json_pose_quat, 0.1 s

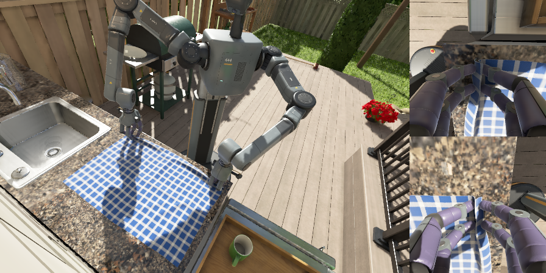R 134 -548 18, 0 0 -100, -71 71 0, 8, tips 22 -14 176, 22 13 176, -22 15 177, -22 -14 176. L 544 -142 18, 0 0 -100, 70 -71 0, 6, tips 22 13 175, 22 -13 176, -22 -13 176, -22 14 176. Camera 1010 -460 864, -66 28 -69, 26 96 14
{"right": {"position": [0.134, -0.548, 0.018], "rotation": [0.000, -0.382, 0.924, -0.001], "gripper": 0.008, "thumb": [0.022, -0.014, 0.176], "index": [0.022, 0.013, 0.176], "middle": [-0.022, 0.015, 0.177], "ring": [-0.022, -0.014, 0.176]}, "left": {"position": [0.544, -0.142, 0.018], "rotation": [0.000, 0.926, 0.379, 0.000], "gripper": 0.006, "thumb": [0.022, 0.013, 0.175], "index": [0.022, -0.013, 0.176], "middle": [-0.022, -0.013, 0.176], "ring": [-0.022, 0.014, 0.176]}}

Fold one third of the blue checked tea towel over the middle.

{"right": {"position": [0.137, -0.551, 0.015], "rotation": [0.000, -0.382, 0.924, 0.001], "gripper": 0.000, "thumb": [0.022, -0.010, 0.177], "index": [0.022, 0.007, 0.176], "middle": [-0.022, 0.010, 0.176], "ring": [-0.022, -0.010, 0.176]}, "left": {"position": [0.546, -0.144, 0.016], "rotation": [-0.001, 0.925, 0.379, -0.001], "gripper": 0.000, "thumb": [0.022, 0.009, 0.176], "index": [0.022, -0.008, 0.176], "middle": [-0.022, -0.007, 0.176], "ring": [-0.022, 0.010, 0.177]}}
